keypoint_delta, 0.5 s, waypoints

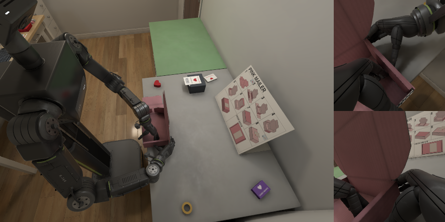R -41 826 349, -24 50 83, 93 -14 35, 81, tips 9 -14 101, 18 89 104, 4 88 105, -11 89 102, -23 87 86. L -131 829 357, -40 84 -37, -92 -37 15, 81, tips 13 10 104, 13 -83 106, 3 -86 105, -10 -86 101, -24 -85 88. Base. Camera 867, -2 83 56, 100 3 0

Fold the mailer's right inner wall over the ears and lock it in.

R491504506516498513510498498t512510503i500500500m500500500r500500500l500500500 L502504492515504497481490498t499487503i505505501m501504501r499506501l500504502 B500500500
